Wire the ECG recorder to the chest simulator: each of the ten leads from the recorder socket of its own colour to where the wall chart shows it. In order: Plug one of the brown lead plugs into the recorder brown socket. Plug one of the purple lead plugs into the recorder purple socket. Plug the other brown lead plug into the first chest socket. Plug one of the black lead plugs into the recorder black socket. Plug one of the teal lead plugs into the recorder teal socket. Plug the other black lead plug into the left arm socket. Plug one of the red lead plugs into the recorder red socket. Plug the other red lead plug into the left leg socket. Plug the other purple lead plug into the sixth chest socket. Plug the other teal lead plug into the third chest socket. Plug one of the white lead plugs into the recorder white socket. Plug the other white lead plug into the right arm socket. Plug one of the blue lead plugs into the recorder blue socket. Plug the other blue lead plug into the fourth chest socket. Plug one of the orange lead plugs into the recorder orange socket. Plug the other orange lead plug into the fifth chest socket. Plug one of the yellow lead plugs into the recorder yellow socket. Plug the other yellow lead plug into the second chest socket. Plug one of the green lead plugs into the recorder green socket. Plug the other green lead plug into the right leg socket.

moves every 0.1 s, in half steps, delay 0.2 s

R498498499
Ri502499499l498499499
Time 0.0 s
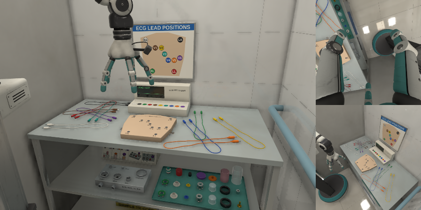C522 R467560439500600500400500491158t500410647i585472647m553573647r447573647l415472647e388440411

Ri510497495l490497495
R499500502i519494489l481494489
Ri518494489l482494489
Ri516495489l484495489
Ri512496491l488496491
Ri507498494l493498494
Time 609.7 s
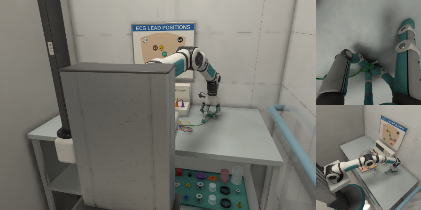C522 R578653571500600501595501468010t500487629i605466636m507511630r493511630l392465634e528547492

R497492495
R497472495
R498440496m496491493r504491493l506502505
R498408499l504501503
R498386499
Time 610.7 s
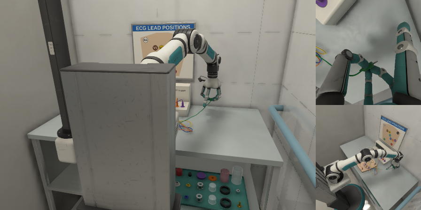C522 R576620570502600498597498478009t500487630i600468640m507510631r493511630l400467640e523525488

R461482503483420480500
R465490520487420478500
R472494539491422477500
R480492557495422475500
R487494573498424477500
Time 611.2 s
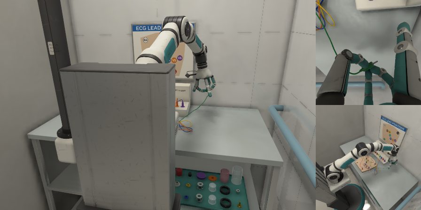C522 R567611572524597494587482545009t500487630i600468640m507510631r493511630l400467640e512516488

R491496584501426477500
R488496587504432480500
R484496583506442484500
R481500565506464490500
R478506544504484495500
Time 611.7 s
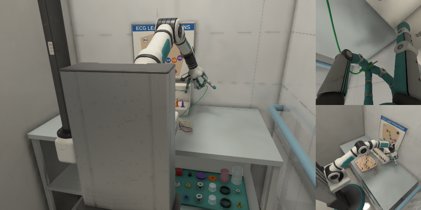C522 R564610594540590516535469588009t500487630i600468640m507510631r493511630l400467640e507521493

R486504522m497491493
R495500506
R500496497503500500500
hold
hold
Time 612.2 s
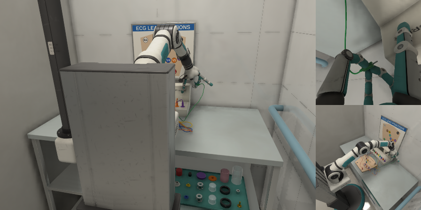C522 R560611603541589523523466591009t500487630i600468640m507510631r493511630l400467640e506524496

R501498498
hold
hold
hold
Rm498490493r503491494
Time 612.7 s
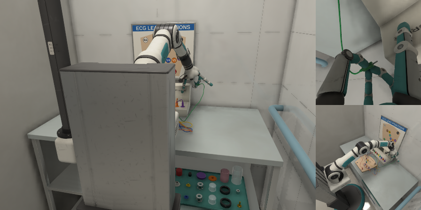C522 R560611603541588523523465591009t500487630i600468640m507510631r493511630l400467640e506524495

Ri504499497m502503504l496499497
Rm503504500
Rm505507505r503491493
Ri504499497m505505505l496499497
Ri504498497m502500503
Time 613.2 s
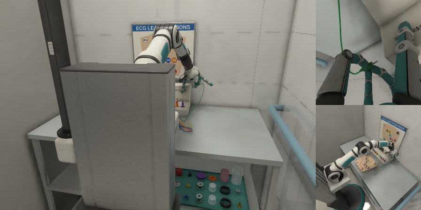C522 R560611603541588523523465591011t500488630i602467638m508513632r493511631l399467639e506524495

Rm500498501
Ri503498497m499498501l496499497
Ri504499497
hold
hold
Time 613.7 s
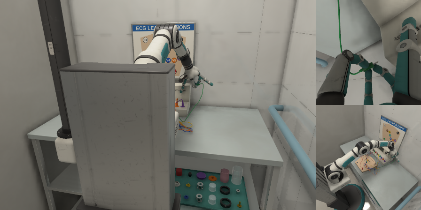C522 R560611603541588523523465591013t500488630i607465635m511515637r493511631l396467637e506524495

R489500498
R477500499
R474500499499498502500
R479500497499498504500
R485496495502498507500
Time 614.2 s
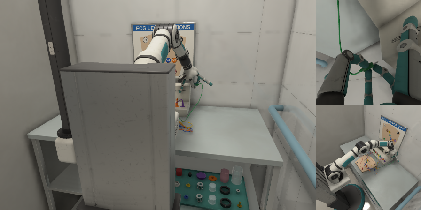C522 R557611603541588523523465591013t500488630i608465633m511515638r493511631l394466636e504523496

R491492495504496511500
R493490496504494514500
R494490498504494514500
R493492499504496514500
R491492498504496514500
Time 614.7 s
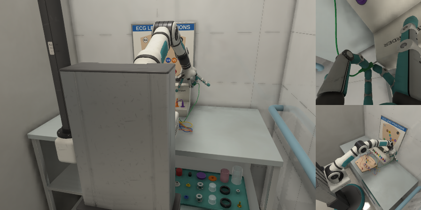C522 R554610603532591526523466591013t500488630i608465633m511515638r492510631l394466636e505520494

R491492498504494514500
R494494498502494513500
R493494499502496513500
R492494501504496514500
R490496499504494514500
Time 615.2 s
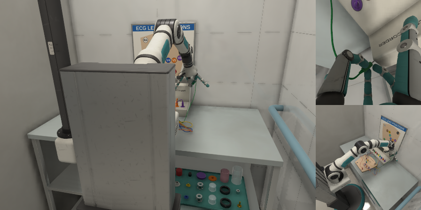C522 R552609603520593530523466591013t500488630i608465633m511515638r491510631l394466636e507519492

R490496499504494511500
R486496501503496508500
R484496500502498507500
R488492492
R490488478
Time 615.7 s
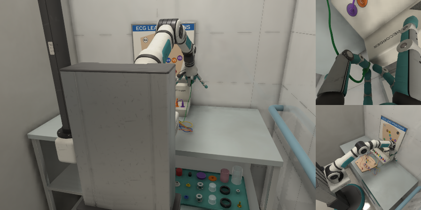C522 R549608604509594533523466591014t500488630i608465633m511515638r490511631l394466636e509519492

R482480453499500502500
R469480426496500502500
R454488403492500501500
R441498391487500500500
R428502388484500500500
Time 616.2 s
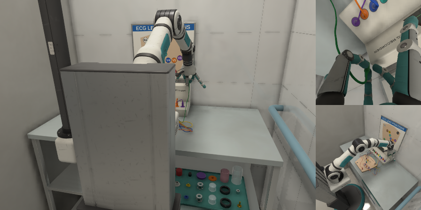C522 R543605593508595531523468592014t500488630i608465633m511515638r491511631l394466636e505504482

R419504388486500501500
R414506394486500501500
R412508400486500501500
R407506409487500500500
R400502414487500500500
